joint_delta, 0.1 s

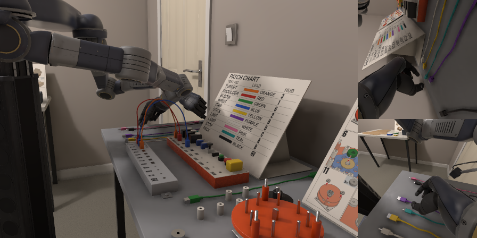R joints -30 78 -100 36 141 -81 -52, 268 227 54, -51 -30 -81, -50 87 0, 9, tips 15 30 124, 15 64 126, 7 44 74, -10 40 66, -21 39 59. L joints 96 51 -94 103 64 -39 -76, 510 365 59, 64 37 -67, -49 87 0, 11, tips 15 -28 125, 15 -66 125, 6 -43 74, -10 -40 66, -21 -39 59. Torso joints 516. Base. Camera 590 -811 316, -15 96 -22, 99 16 0

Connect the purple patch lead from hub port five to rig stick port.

R504497501507498503502501t500500500i500500500m500500500r500500500l500500500 L503496496498497506494499t500500500i501500500m500500500r500500500l500500500 B500500500
